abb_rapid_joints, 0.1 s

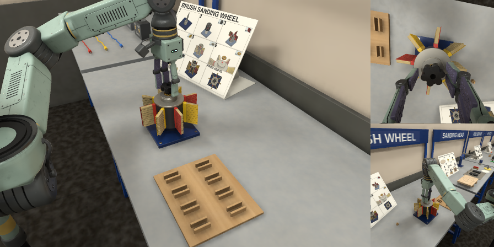R joints -83 108 67 102 67 107 145, 618 212 1013, 0 0 -100, -15 99 0, 56. Torso joints 600. Base. Camera 367 -442 1396, 34 73 -60, 90 -43 -2
MoveAbsJ [-83.1,107.5,67.3,102.4,67.2,107.3,145.1], vmax, fine, tool0;
g_MoveTo 56.0;
Set_torso [599.9];
Set_base [0.0,0.0,0.0];

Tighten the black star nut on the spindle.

MoveAbsJ [-85.0,111.1,69.7,102.6,64.5,103.5,119.3], vmax, fine, tool0;
Set_base [0.1,0.0,0.0];
